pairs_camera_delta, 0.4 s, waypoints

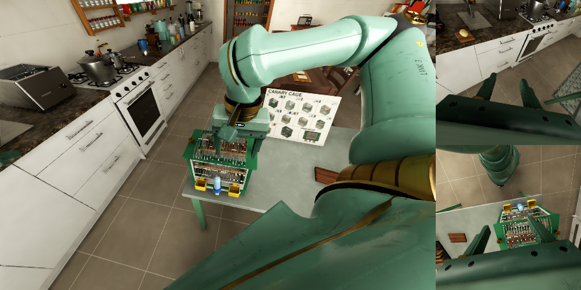R 47 16 375, 0 68 73, -99 -11 11, 80. L -597 38 398, -44 -13 89, 84 -40 36, 50. Base. Head -33 47. Camera 694, 0 -68 -74

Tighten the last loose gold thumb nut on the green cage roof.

done
